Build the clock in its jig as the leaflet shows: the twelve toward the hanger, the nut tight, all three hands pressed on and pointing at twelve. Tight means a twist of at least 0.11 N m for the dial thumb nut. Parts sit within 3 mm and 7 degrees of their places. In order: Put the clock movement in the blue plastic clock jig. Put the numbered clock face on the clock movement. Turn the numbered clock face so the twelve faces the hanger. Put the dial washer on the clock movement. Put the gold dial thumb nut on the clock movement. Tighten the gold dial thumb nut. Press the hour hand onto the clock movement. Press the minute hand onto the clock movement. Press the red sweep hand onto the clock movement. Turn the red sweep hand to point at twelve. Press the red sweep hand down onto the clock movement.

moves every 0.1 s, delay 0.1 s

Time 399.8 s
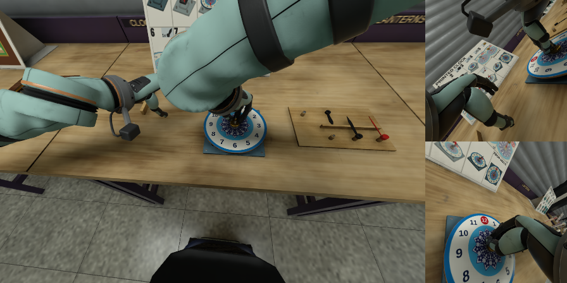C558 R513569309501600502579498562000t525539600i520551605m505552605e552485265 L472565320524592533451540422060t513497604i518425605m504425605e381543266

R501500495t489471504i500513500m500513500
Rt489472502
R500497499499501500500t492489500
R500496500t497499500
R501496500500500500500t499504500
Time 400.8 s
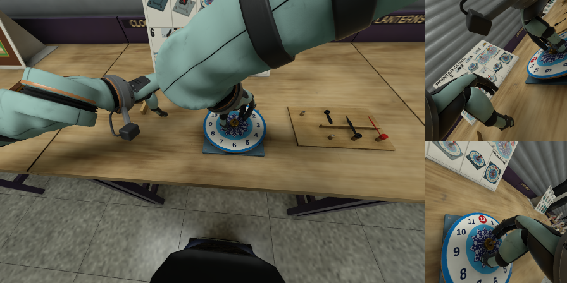C558 R514568309501600500579499561044t513511604i520567605m505568605e552485265 L472565321524592533451540422060t513497604i518425605m504425605e381544266

R501486497
R502488498
R501485500
R500486500
R500490499
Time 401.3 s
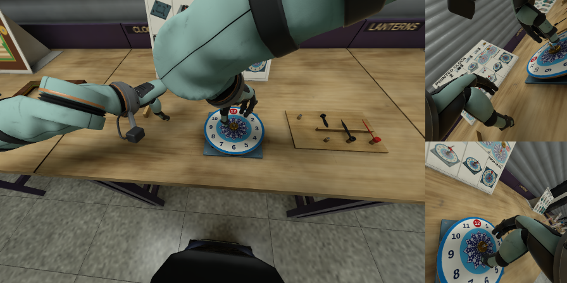C557 R514564310501600500579499561044t513511604i520567605m505568605e552484264 L472568322524592532451540422060t513497604i518425605m504425605e381545267

hold
hold
hold
hold
hold
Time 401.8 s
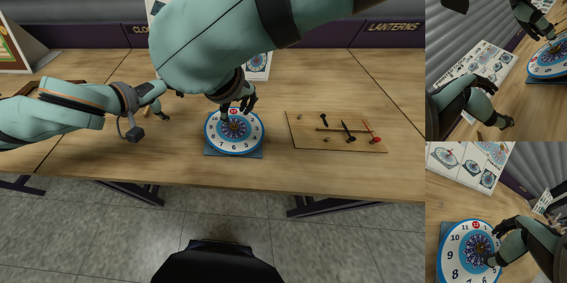C557 R514563310501600500579499561044t513511604i520567605m505568605e553483264 L472568322524592533451540422060t513497604i518425605m504425605e381545267

R505498498500501500500
R510498499500502500500
R516498501500504500500
R521497503500506500500
R526496506500507500500
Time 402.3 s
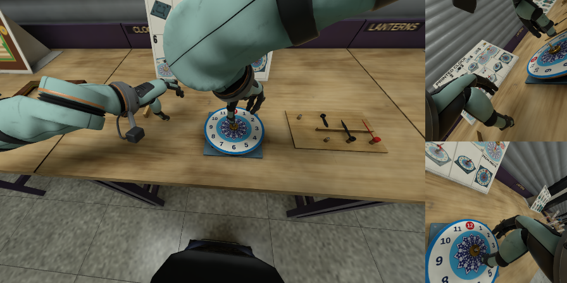C557 R519562311501600500582499557044t513511604i520567605m505568605e555483263 L472568322524591533451540422060t513497604i518425605m504425605e381545267

R529496507500508500500
R530497507500509500500 L502498499500499501500
R529497506500509499500 L503499498500498501500
R529498505501509499500 L504499498501496500500
R530500504501509500500e518505504 L504500498501494500500
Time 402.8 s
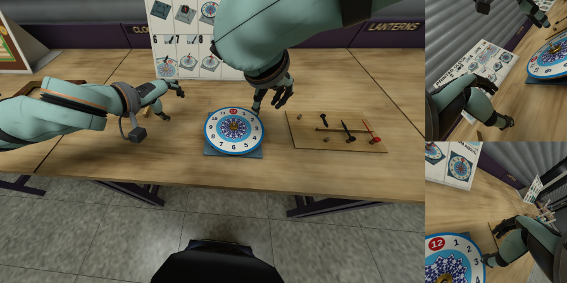C557 R534561315501600500590499544044t513511604i520567605m505568605e563482263 L473568322522592533453540421060t513497604i518425605m504425605e382546268

R531500505500509500500e525511507 L505501498500493500500
R532500506500509500500 L506501498501493500500
R532501506500509500500 L507501498501492500500
R531501504500508499500e516507503 L506501497501492500500
R530502504500509499500 L506501497501492500500
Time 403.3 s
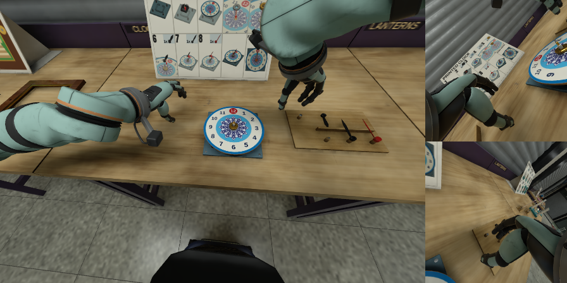C557 R551562318501600500596499528044t513511604i520567605m505568605e574485263 L475569322518591537464541416060t513497604i518425605m504425605e386549274

R529503505501509500500 L507501497501491500500
R531506505500509500500 L508501498501491500500
R532507504500509500500 L508500498501492500500
R531507503500509499500e519515505 L507500497501492500500
R530507502500509499500 L507501497501492500500
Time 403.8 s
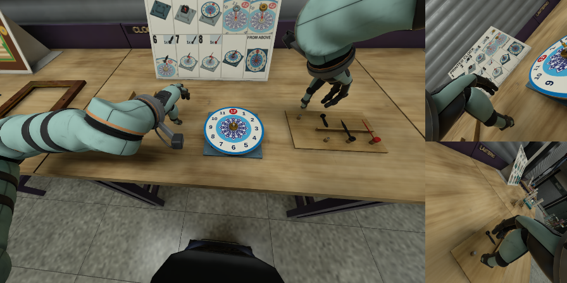C557 R567566321501600500599499511044t513511604i520567605m505568605e582488263 L479570321512590541478543412060t513497604i518425605m504425605e395553281

R526508502501508500500 L507501497501492500500
R521507502501506500500 L507500497501492500500
R515505501500505500500 L506500498501493500500
R510503501500503499500 L504500498501494500500
R505501501 L503500498501495500500
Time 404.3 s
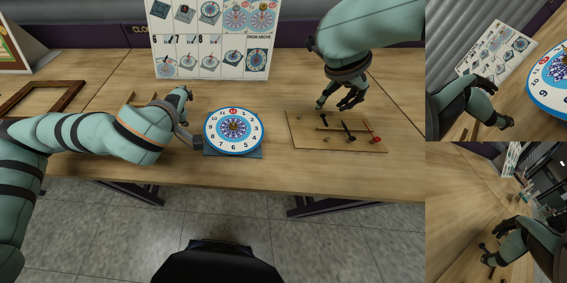C557 R579570322501600500600499498044t513511604i520567605m505568605e589493264 L482571320507590544491544411060t513497604i518425605m504425605e404556288

hold
L501498498500498500500
hold
R500498498
L500499499
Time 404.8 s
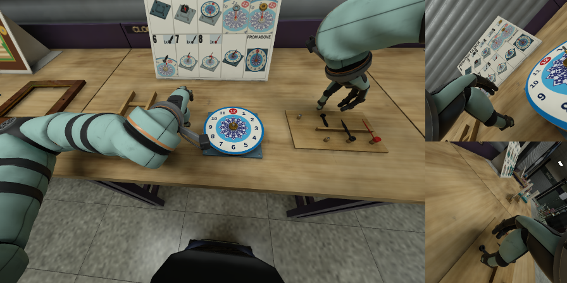C557 R580570323502600500600498498044t513511604i520567605m505568605e589494265 L483571320505589545495545411060t513497604i518425605m504425605e408557290

hold
hold
hold
R499498499
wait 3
Ri499501500
Rt500495501i498507501m499492497
Rt500487501i496514501m499476483
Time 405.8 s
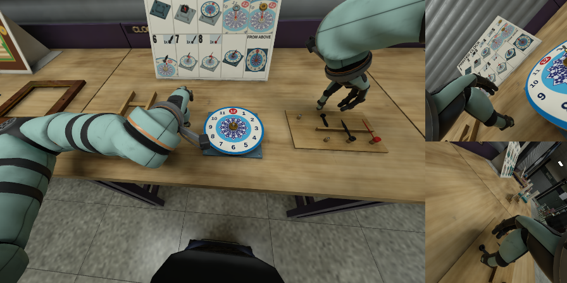C557 R580570322502600500600498498044t513511604i520567605m505568605e589494265 L483572320505589545495545411060t513497604i518425605m504425605e407557290

Rt500482499i495515499m500471467
Rt500484498i495514497m501480464
Rm501492479
Rm500498492
Rm500500496
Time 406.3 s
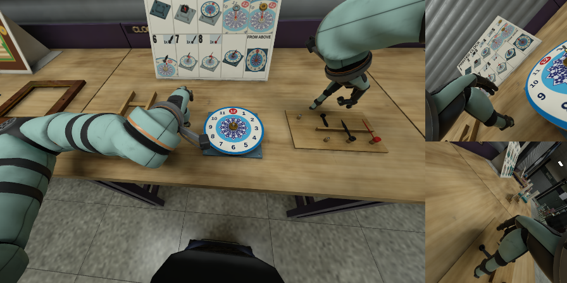C557 R580570322502600500600498498057t512492604i514586604m505537569e589494265 L483572320505589545495545411060t513497604i518425605m504425605e407557290

hold
hold
Rm500500499
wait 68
R500499500t500503501i499492501
R500500500t500508501i499486494
R499501500500501500500t501511497i500484488
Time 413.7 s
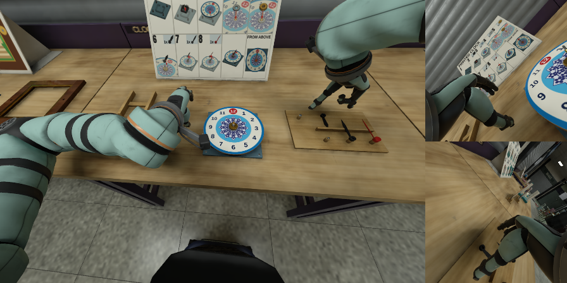C557 R580570323502600500600498498059t512490603i513587604m505537563e589494265 L483572320505589545495545411060t513497604i518425605m504425605e407557290

R499503500t500512492i500488487
R500505500t500511488i501490493
R501506499t500510489i501490498
R500506499500501501500t500511493i501490500
R500505500t501510497i501495500
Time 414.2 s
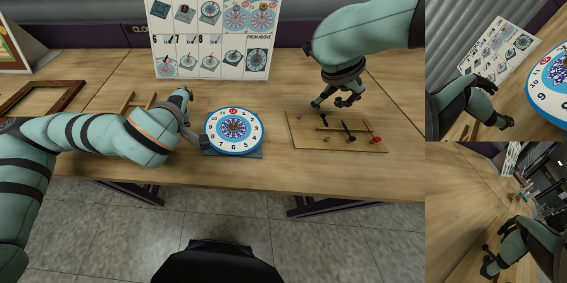C557 R580573323502600500600498497030t513508594i513564592m505537563e589495266 L483572320505589545495545411060t513497604i518425605m504425605e407557290

R500505500t501506499i501496500
R500505499i500498500
R500504498
R500503498t500502500e501507505
R499502499t500503500
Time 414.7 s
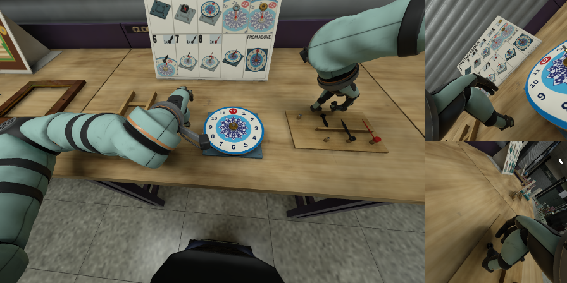C557 R580577323501600499600499496017t514517591i514557592m505536563e589497268 L483572320505589545495545411060t513497604i518425605m504425605e407557290

R499502499t500502499i501497499m500500499
Rt500502500i500500499m501500500
Rt500502500i500501500m501500500
Rm500500501
Rm499500500
hold
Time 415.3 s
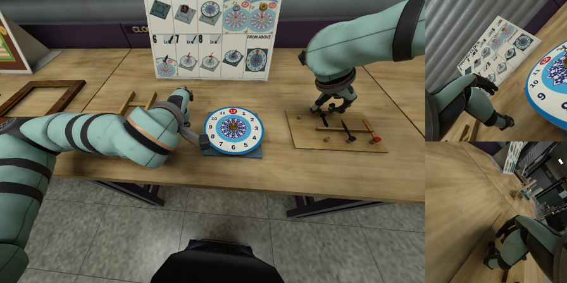C557 R579578323501600499600499496013t514522590i514557591m505536563e589498268 L483572320505589545495545411060t513497604i518425605m504425605e407557290

hold
R501499499
R501500497
R501501496
R501502498
R500502499
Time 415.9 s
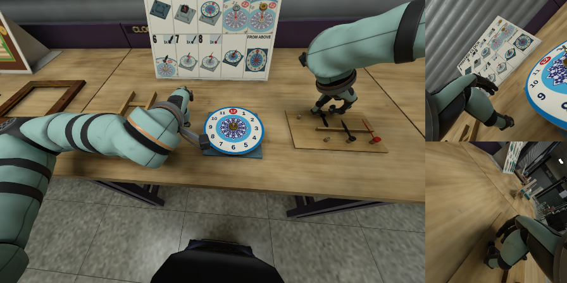C557 R580579323501600500600499496013t514522590i514558591m505536562e590498268 L483572320505589545495545411060t513497604i518425605m504425605e407557290

R500502499
R500502499
R500501499
R500500499
hold
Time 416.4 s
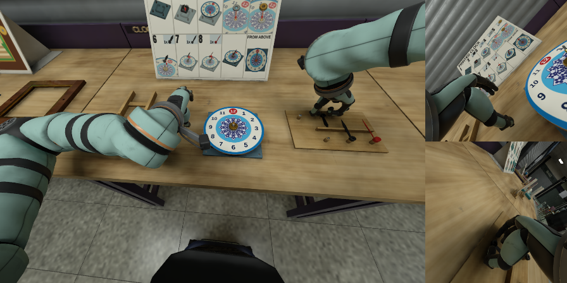C557 R580580323501600500600499496013t514522590i514558591m505536562e590499269 L483572320505589545495545411060t513497604i518425605m504425605e407557290

hold
R500499499
R500500499
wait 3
Rt500505500i500495500
hold
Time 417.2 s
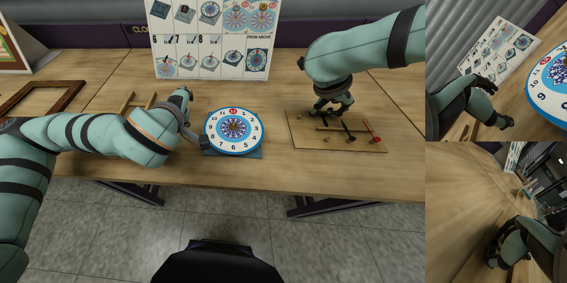C557 R580581323501600500600499496013t514522590i514558591m505536562e590499269 L483572320505589545495545411060t513497604i518425605m504425605e407557290

Rt501504500i501495500
Ri501495500
Ri500495500
Rt500501500i500495500
Rt500502500i501495500
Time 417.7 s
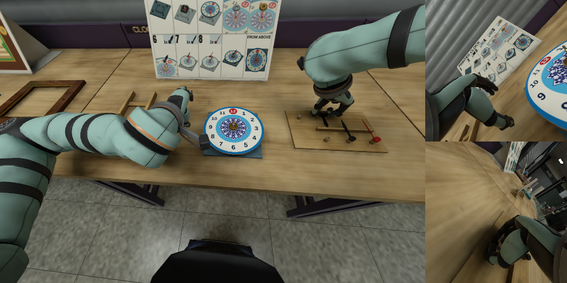C557 R580581323501600499600499496004t515527591i515550592m505536562e590499269 L483572320505589545495545411060t513497604i518425605m504425605e407557290

Rt500503500i501495500
Rt500501499i500499499
Rt500503497i500497497m500500498
Rt500503498i500498498m501500497
Ri500497499
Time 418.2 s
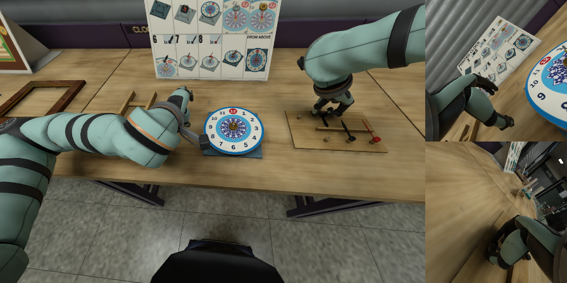C557 R580581323501600499600499496003t515527591i515548592m505536562e590499269 L483572321505589545495545411060t513497604i518425605m504425605e407557290

Rm500500497
R500496498
R500493498
R500490499
R500489499
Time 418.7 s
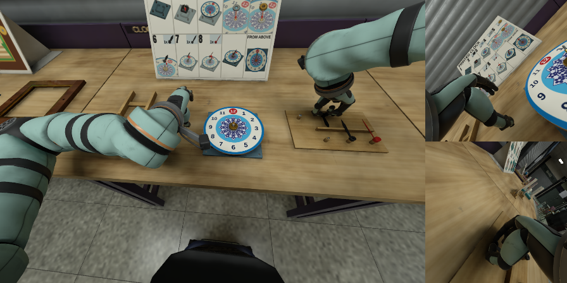C557 R580580323501600499600499496003t515527590i515548592m505536558e590499268 L483572320505589545495545411060t513497604i518425605m504425605e407557290

R500488499
R499489499
R499489499
R499489500
R500490499
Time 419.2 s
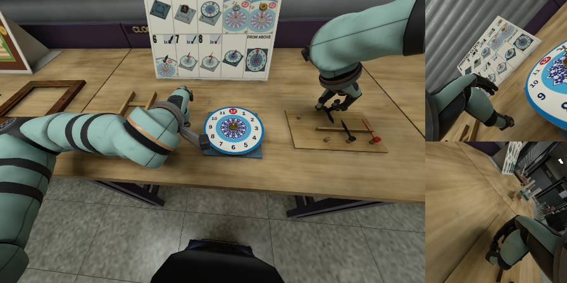C557 R580575323501600500600499496003t515527590i515548592m505536558e590496267 L483572320505589545495545411060t513497604i518425605m504425605e407557290

R500491499
R500492499
hold
hold
hold
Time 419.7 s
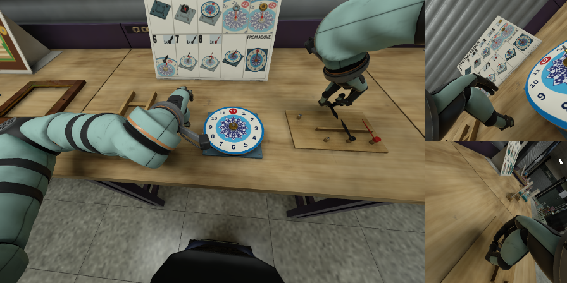C557 R580571323501600500600499496003t515527590i515548592m505536558e589495265 L483572321505589545495545411060t513497604i518425605m504425605e407557290

R500498499501498499500
R499497498501495500500
R497495498500491500500
R496495498500488500500
R495494498500485500500
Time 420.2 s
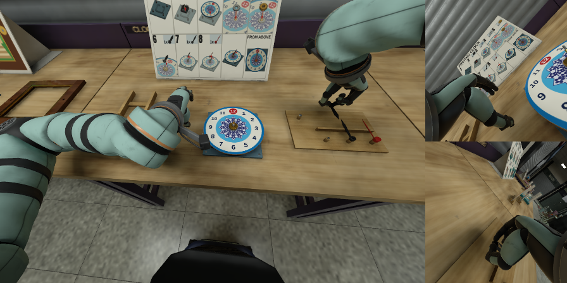C557 R579570323501600500600499504003t515527590i515548592m505536558e591494264 L483572320505589545495545411060t513497604i518425605m504425605e407557290

R494493497500483500500
R492493497500482500500
R491494497500481500500e517511497
R491494498500481500500
R491495498500482501500
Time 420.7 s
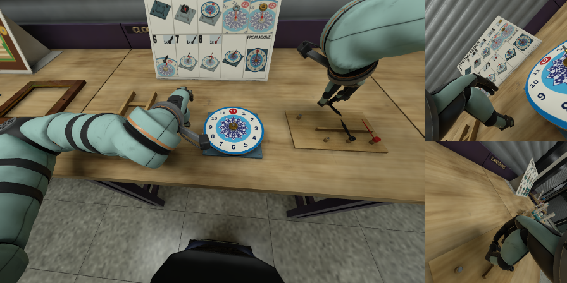C557 R575568322502600500593498536003t515527590i515548592m505536558e598496261 L483572321505589545495545411060t513497604i518425605m504425605e407557290

R490495498500482501500
R489495498500481500500
R489496497500481500500
R489496497500482500500
R488497496500482500500
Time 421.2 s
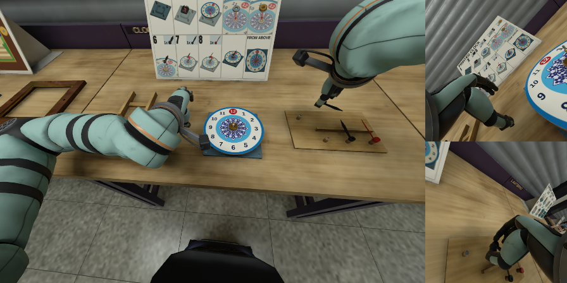C557 R569566322501600501575499566002t515527590i515548592m505536558e604499258 L483572321505589545495545411060t513497604i518425605m504425605e407557290

R487497495500482501500
R486496494500481501500
R486496494500481500500
R486496496500482500500
R486496497500482501500
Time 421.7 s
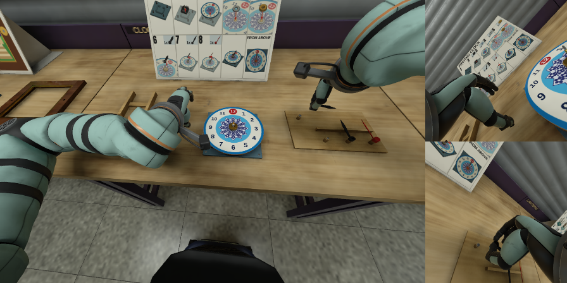C557 R562565320501600501547499588002t515527590i515548592m505536557e609502255 L483572321505589545495545411060t513497604i518425605m504425605e407557290

R486497496500481501500
R485497495500481500500
R485497495500482500500t501502500i501497498
R484497495500482500500
R483498495500481501500
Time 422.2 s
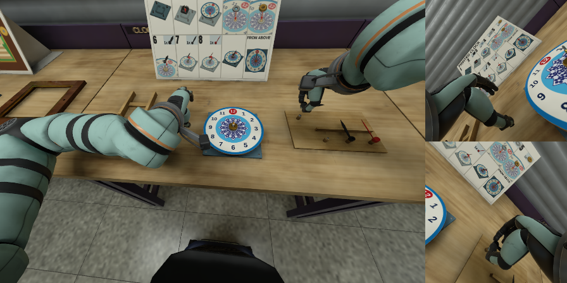C557 R554564319501600501514499599002t515527590i515547592m505536557e612505254 L483572321505589545495545411060t513497604i518425605m504425605e407557290

R483499495500481501500
R484498495500482500500
R483497495500482500500t500503499i500497499
R481498496499481501500
R479498496499481501500
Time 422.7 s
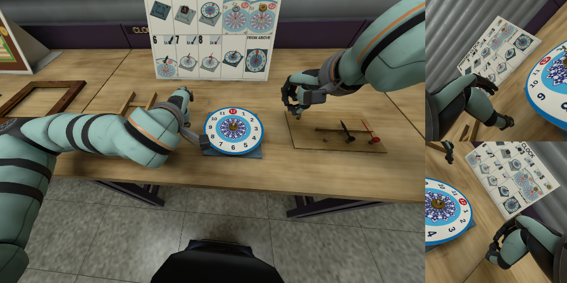C557 R544564316501600501478499598002t515527591i516547591m505536557e613508255 L483572321505589545495545411060t513497604i518425605m504425605e407557290

R478498494500481500500
R478499493500482500500
R478500493500482501500m500501499
R477501493500481501500
R477500494500481501500
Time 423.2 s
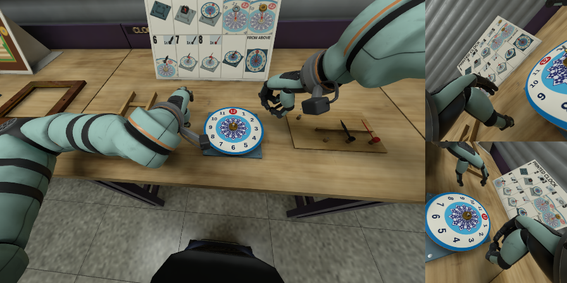C557 R532564314500600501445500584002t515528591i515547592m505537557e611510259 L483572321505589545495545411060t513497604i518425605m504425605e407557290

R478499495500482500500e490504512
R480499495500482500500 Le500500500
R481499496500481501500
R483497496500481501500
R486502496500482500500
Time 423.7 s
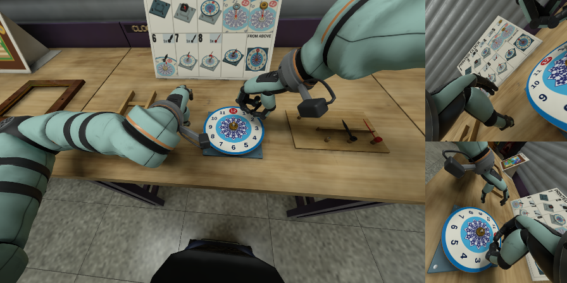C557 R520564311500600501419499559002t515528591i515547592m505537556e606511264 L483571321505589545495545411060t513497604i518425605m504425605e407557289

R488501498500482500500
R490502499500481500500
R492502499500481501500
R493502498500482501500
R494501498500484500500
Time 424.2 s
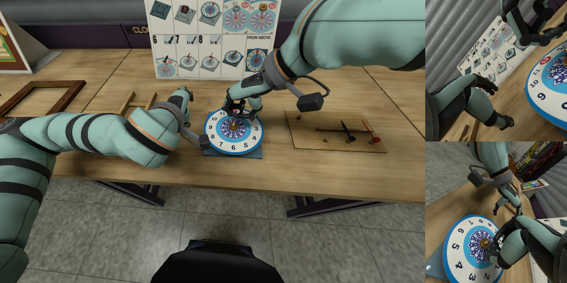C557 R514565310499600500404499527002t515528591i515547592m505537556e602518271 L483572321505589545495545411060t513497604i518425605m504425605e407557290

R495501499500487500500
R496501499500490500500
R498500499500493500500
hold
hold
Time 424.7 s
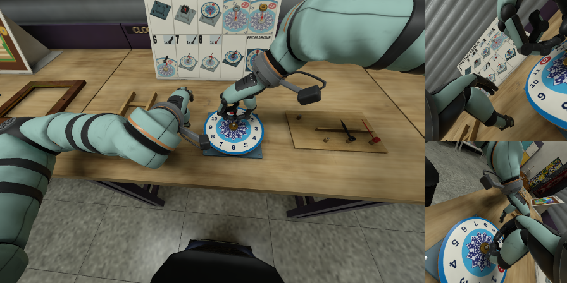C557 R511567310499600499400499505002t515528591i515547592m505537556e599523275 L483572321505589545495545411060t513497604i518425605m504425605e407557290

hold
R500499499
R500500498501501500500
R500501498501503500500
R500500498500503500500
R500500499500503500500
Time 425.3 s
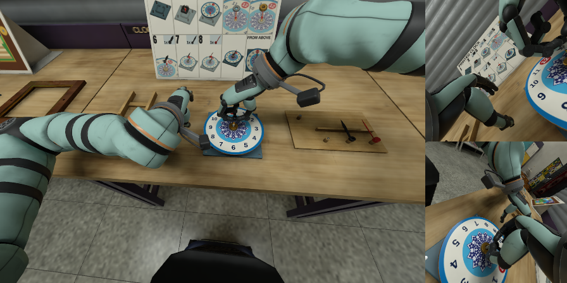C557 R511567309499600500400499506002t515528591i515547592m505537556e599522275 L483572321505589545495545411060t513497604i518425605m504425605e407557290

R500501499500502500500
R500501499
R500501499
hold
R500500499
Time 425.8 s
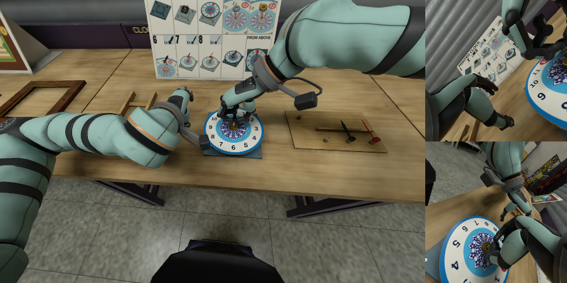C557 R511568309499600500400499509002t515528591i515547592m505537556e600523275 L483572321505589545495545411060t513497604i518425605m504425605e407557290

hold
hold
hold
R500498499499500500500
R500499500
R500500500497500501500
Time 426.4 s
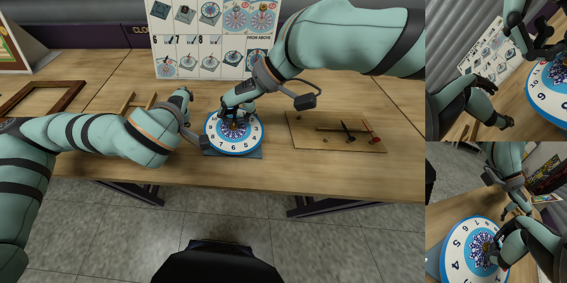C557 R511569310499600499400499509002t515528591i515547592m505537556e599523275 L483572321505589545495545411060t513497604i518425605m504425605e407557290

R499500499496500501500
R500500499495499501500
R500499498494499501500
R500499498494500502500
R500499498495500502500
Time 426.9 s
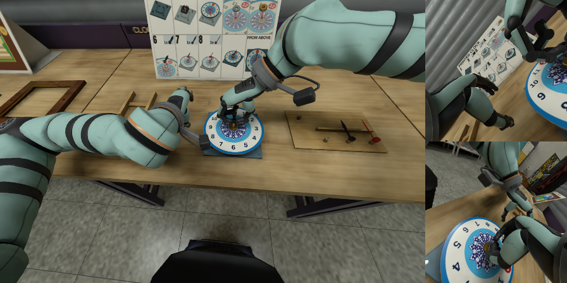C557 R511569309498600491400498508002t515528591i516547592m505537556e599525276 L483572321505589545495545411060t513497604i518425605m504425605e407557290

R500499499497500501500
R500499499498500500500
hold
hold
hold
